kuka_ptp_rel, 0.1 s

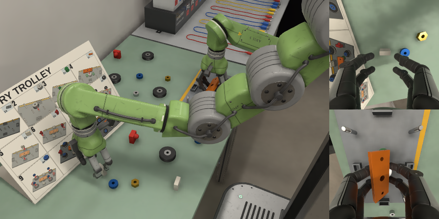R joints -15 -24 34 96 131 134 144, 372 -118 37, 0 1 -100, 100 2 0, 17, tips 18 -16 145, 18 16 145, -18 16 145, -18 -16 145. L joints 21 28 3 72 134 129 93, 550 381 58, 0 0 -100, -94 34 0, 44, tips 18 30 147, 18 -30 147, -18 -30 146, -18 30 146. Torso joints 815. Base. Camera 139 765 785, 31 -65 -69, -90 -44 0

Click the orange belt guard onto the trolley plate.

R: PTP_REL {A1 0.01, A2 -0.06, A3 0.03, A4 0.05, A5 0.00, A6 0.00, A7 -0.01}
R: GRIP(21.2)
R: SET_thumb({thumb_x 0.0, thumb_y 2.3, thumb_z 0.1})
R: SET_index({index_x 0.0, index_y -1.4, index_z 0.3})
R: SET_middle({middle_x 0.0, middle_y -1.6, middle_z 0.3})
L: PTP_REL {A1 0.00, A2 -0.07, A3 0.05, A4 0.09, A5 -0.06, A6 0.09, A7 -0.05}
L: GRIP(44.3)
